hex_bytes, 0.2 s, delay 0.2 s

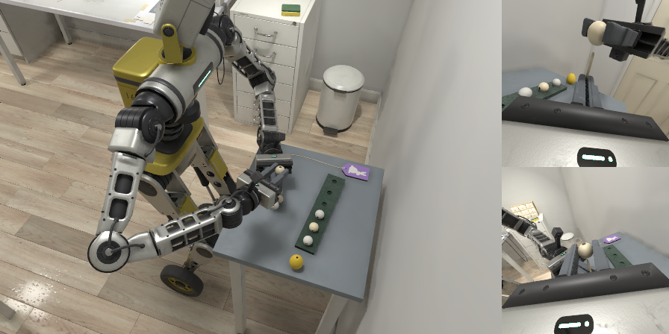R 81 833 674, 64 14 76, 77 -5 -64, 26. L 81 911 675, 8 -10 -99, -100 -4 -8, 3. Base. Camera 1021, 0 77 64, 100 0 0

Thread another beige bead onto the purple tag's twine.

800800800800800800FF5800800800800800800FFF800800800
